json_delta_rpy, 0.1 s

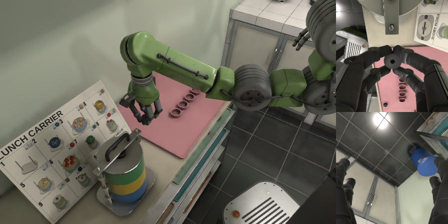R 409 -397 201, 0 0 -100, 42 91 0, 126, tips 18 -74 147, 18 74 147, -18 74 147, -18 -74 147. L 365 524 255, -1 -1 -100, 94 35 -1, 1, tips 19 8 146, 18 -8 146, -18 -9 146, -18 9 146. Base. Camera -148 760 859, 59 -37 -72, -53 -85 0

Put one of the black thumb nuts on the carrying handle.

{"right": {"position": {"x": 0.0, "y": 0.4, "z": 0.2}}, "left": {"position": {"x": -1.7, "y": 6.8, "z": 2.8}, "rotation": {"roll": 0.2, "pitch": 0.3, "yaw": 0.8}, "grip": 0.00}}
